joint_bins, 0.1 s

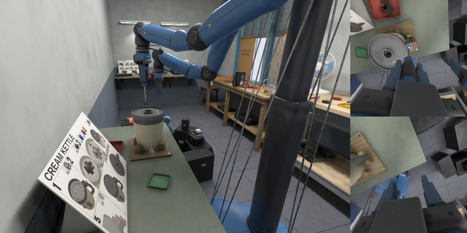R joints 29 13 99 0 -112 -21, 455 -419 245, 0 0 -100, -14 -99 0, 57. L joints -45 55 49 0 -104 26, 532 -229 361, 0 0 -100, -32 -95 0, 33. Torso joints 842. Base. Camera 480 738 507, -10 -93 -35, -99 11 1

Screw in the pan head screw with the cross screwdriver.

128 128 128 128 128 128 155 128 128 128 128 128 165 1 128 128 128 128
